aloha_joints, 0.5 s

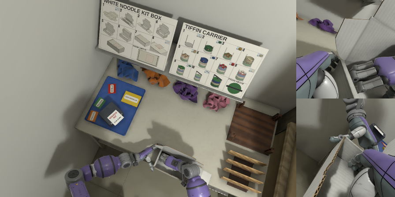R joints 73 19 -55 81 72 -66 -52, 512 38 813, 11 6 -99, -4 100 5, 96, tips 16 -21 118, 21 114 119, 4 114 121, -12 116 116. L joints 49 55 -53 102 70 -9 51, 505 111 832, 9 -86 -50, -99 -10 -1, 96, tips 12 31 111, 21 -125 110, 4 -123 115, -13 -122 111. Torso joints 421. Base. Camera 276 47 2332, 33 20 -92, 50 -86 -1
[0.856, 0.952, -0.918, 1.780, 1.222, -0.163, 0.891, 1.00, 0.012, 0.031, 0.111, 0.021, -0.125, 0.110, 0.004, -0.123, 0.115, -0.013, -0.122, 0.111, 1.269, 0.327, -0.954, 1.417, 1.261, -1.151, -0.906, 1.00, 0.016, -0.021, 0.118, 0.021, 0.114, 0.119, 0.004, 0.114, 0.121, -0.012, 0.116, 0.116, 0.421, 0.000, 0.000, 0.000]

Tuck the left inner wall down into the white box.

[0.713, 0.954, -0.697, 1.872, 0.976, -0.319, 1.083, 1.00, 0.015, 0.029, 0.112, 0.021, -0.122, 0.113, 0.004, -0.124, 0.115, -0.013, -0.122, 0.111, 1.236, 0.326, -0.934, 1.390, 1.309, -1.114, -0.977, 0.99, 0.018, -0.021, 0.118, 0.021, 0.114, 0.119, 0.002, 0.136, 0.110, -0.012, 0.116, 0.116, 0.420, 0.000, 0.000, 0.000]
